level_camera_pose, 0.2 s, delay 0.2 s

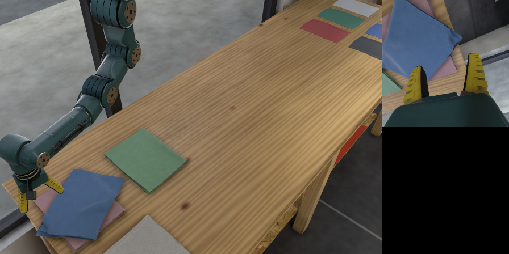R -467 921 626, 0 100 0, -79 0 -61, 87. Base. Camera 1026, -1 70 72, 100 1 0
R383730406500600500421500439087 B500500500

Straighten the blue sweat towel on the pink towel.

R382724413501600500425501434092
